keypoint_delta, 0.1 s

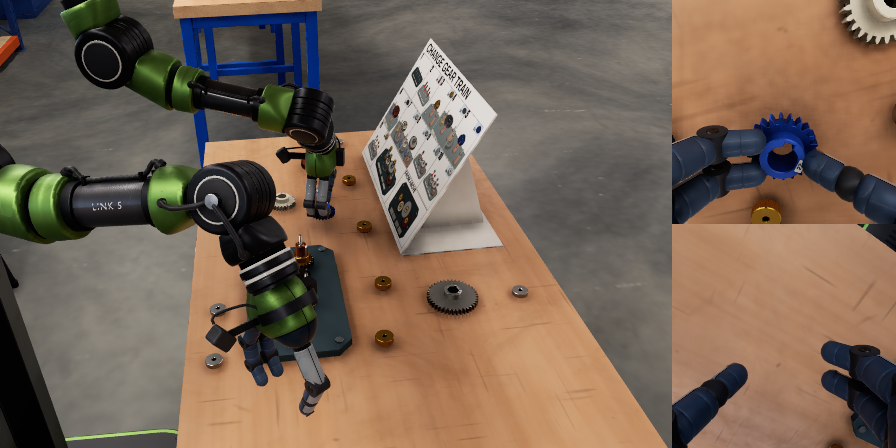R -69 568 551, 0 100 0, -67 0 74, 52, tips 0 -35 145, 12 34 147, -12 34 147. L -38 666 1107, 0 100 0, 23 0 97, 22, tips 0 20 128, 12 -20 130, -12 -18 130. Base. Camera 698, -1 53 85, 100 2 0

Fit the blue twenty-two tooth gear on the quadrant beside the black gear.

R500500500503500497497500503t500500500i500500500m500500500 L501494492496499485501499515t500496499i500504498m500504498 B500500500
